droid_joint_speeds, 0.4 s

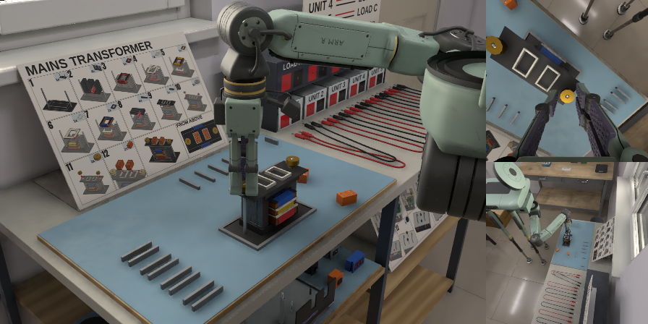R joints 78 92 -75 130 -79 101 -156, 575 -85 126, 0 0 -100, -48 88 0, 31. Torso joints 582. Base. Camera 171 516 512, 50 -74 -44, -83 -56 0

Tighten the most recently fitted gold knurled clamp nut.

[0.00, -0.01, 0.01, 0.01, 0.00, 0.00, -0.10, 0.87, 0.000, 0.000, 0.000, 0.000]
